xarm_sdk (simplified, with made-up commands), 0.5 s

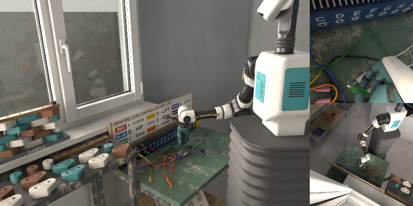R 348 -436 51, 10 56 -82, -3 -82 -57, 0, tips 18 35 106, 19 55 108, 7 45 63, -10 42 56, -22 41 51. Base. Camera 469 944 783, 1 -95 -30, -100 0 -4
arm.set_servo_cartesian([347.8, -436.0, 50.7, -145.3, -3.9, -4.7])
arm.set_gripper_position(2)
arm.move_thumb(17.8, 34.8, 106.3)
arm.move_index(18.8, 55.1, 108.3)
arm.move_middle(6.6, 45.0, 62.9)
arm.move_ring(-9.8, 41.9, 56.2)
arm.move_little(-21.8, 41.1, 51.3)
base.move(0.0, 0.0, 0.0)

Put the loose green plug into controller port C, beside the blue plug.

arm.set_servo_cartesian([386.4, -431.7, 57.7, -147.9, -10.8, -39.6])
arm.set_gripper_position(0)
arm.move_thumb(20.7, 57.1, 91.1)
arm.move_index(23.8, 33.1, 90.6)
arm.move_middle(6.6, 45.0, 62.8)
arm.move_ring(-9.9, 42.1, 55.9)
arm.move_little(-21.5, 41.1, 51.3)
base.move(-0.1, 0.0, 0.0)
